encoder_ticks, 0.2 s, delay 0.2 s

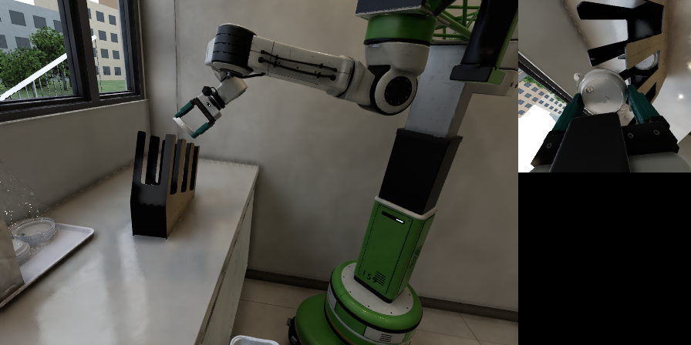R joints 31 99 99 93 -51 -93 15, 608 -543 312, 71 -26 -66, -36 67 -65, 82. Torso joints 562. Camera 979 326 512, -60 -71 -37, -78 61 9
2399,3174,3174,3107,1468,991,2219,82,562

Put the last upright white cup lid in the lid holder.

2404,3169,3171,3067,1475,1013,2248,80,564
